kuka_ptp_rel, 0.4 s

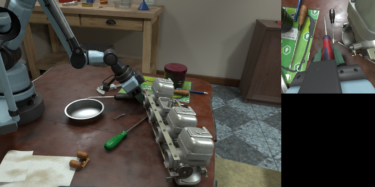R joints 22 31 159 -3 54 5, 408 -174 19, 53 -26 -81, -43 -90 1, 36. Camera 26 -741 424, 47 74 -48, 85 -52 3

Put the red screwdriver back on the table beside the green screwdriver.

PTP_REL {A1 -0.02, A2 0.34, A3 0.49, A4 -0.09, A5 -0.19, A6 0.08}
GRIP(49.4)
